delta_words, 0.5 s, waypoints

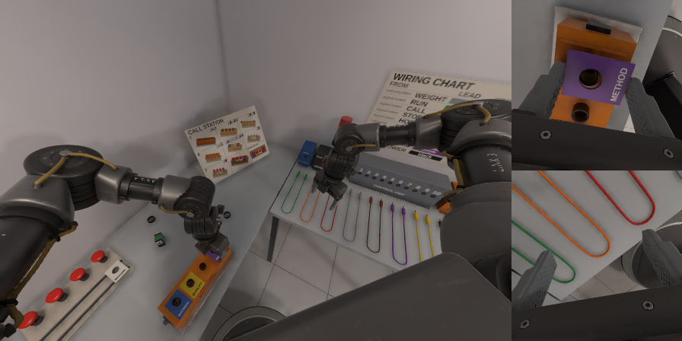R 275 588 422, 0 100 0, 53 0 -85, 89. L -142 621 230, -1 100 1, 86 1 -52, 63. Base. Camera 1459, 0 71 70, 100 0 0

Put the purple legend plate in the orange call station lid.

L left 2 down 5 close 10 B500500500
